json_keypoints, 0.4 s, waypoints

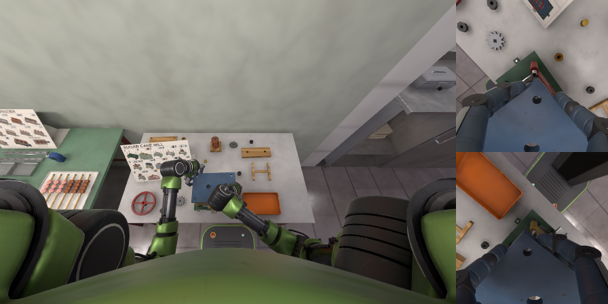R 291 -17 289, -1 -1 -100, -74 67 0, 52, tips 0 -42 145, 12 15 146, -12 37 146. L 406 180 289, -1 0 -100, 74 -67 0, 50, tips 0 39 145, 12 -16 146, -12 -40 147. Base. Head 0 60. Camera 100 8 1094, 50 0 -87, 0 -100 0
{"right": {"points": [292.8, -15.1, 408.5, 317.9, -40.8, 288.6, 264.9, 7.3, 288.5], "thumb": [0.0, -42.3, 145.2], "index": [11.5, 15.4, 146.0], "middle": [-11.5, 37.3, 146.4]}, "left": {"points": [406.4, 179.9, 409.1, 431.8, 156.4, 289.0, 379.8, 203.3, 289.2], "thumb": [0.0, 38.9, 144.8], "index": [11.5, -16.4, 146.2], "middle": [-11.5, -40.3, 146.8]}, "base": [0.0, 0.0, 0.000], "head": [-0.001, 1.046]}

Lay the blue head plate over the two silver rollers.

{"right": {"points": [293.7, -15.9, 411.7, 314.3, -35.0, 291.7, 272.2, 2.8, 291.7], "thumb": [0.0, -26.7, 143.2], "index": [11.5, 9.4, 145.0], "middle": [-11.5, 25.4, 144.6]}, "left": {"points": [404.3, 173.4, 411.7, 423.7, 154.2, 291.6, 382.8, 191.3, 291.8], "thumb": [0.0, 26.9, 143.2], "index": [11.5, -2.9, 140.9], "middle": [-11.5, -28.0, 145.3]}, "base": [0.7, 16.3, 0.001]}
